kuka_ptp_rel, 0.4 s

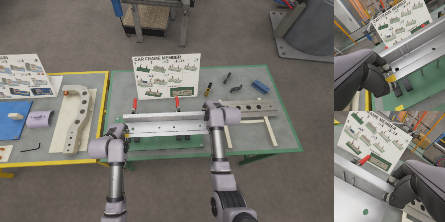R joints 17 -5 81 4 -62 -1, 582 -203 211, -2 14 -99, 100 5 -1, 8, tips 15 32 124, 21 59 126, 5 52 125, -12 43 55, -28 40 51. L joints -4 -9 106 -2 -64 2, 462 205 211, 2 -14 -99, -100 -5 -1, 14, tips 15 -33 124, 22 -62 125, 5 -63 124, -12 -43 56, -28 -40 51. Torso joints 713. Base. Head 0 64. Camera 222 0 985, 44 0 -90, 0 -100 0

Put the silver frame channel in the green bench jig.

R: PTP_REL {A1 -0.01, A2 0.07, A3 0.04, A4 0.05, A5 -0.03, A6 -0.02}
R: GRIP(0.0)
L: PTP_REL {A1 -0.01, A2 -0.11, A3 -0.02, A4 -0.06, A5 0.03, A6 -0.03}
L: GRIP(0.0)
SET_base({forward -2.5, left 55.1, turn_left 0.01})
